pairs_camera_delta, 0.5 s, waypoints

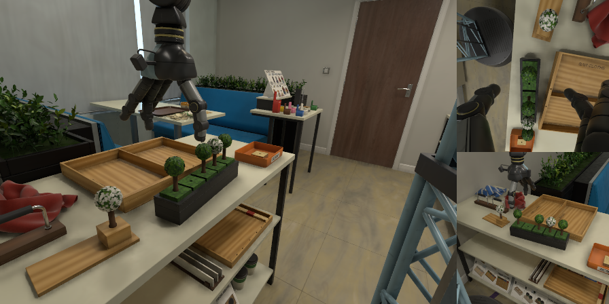R -132 -61 547, -5 94 34, -88 -20 43, 128, tips 0 -78 177, 30 125 157, 0 74 178, -30 122 160. Camera 364, 4 -94 -34

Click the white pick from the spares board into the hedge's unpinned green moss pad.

position x=-83 y=+38 z=-85 rotation rx=+0.0 ry=-0.2 rz=-0.6 grip=-32 thumb thumb_x=+0 thumb_y=+13 thumb_z=-1 index index_x=+0 index_y=-1 index_z=+1 middle middle_x=+0 middle_y=-21 middle_z=+0 ring ring_x=+0 ring_y=+3 ring_z=-3
